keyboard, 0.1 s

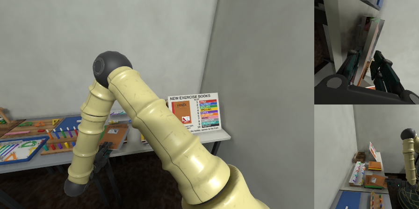R -301 550 476, 11 21 97, 2 -98 21, 31. Base. Head -29 28. Camera 607, 0 47 88, 100 0 0

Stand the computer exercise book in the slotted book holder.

> r3 x29
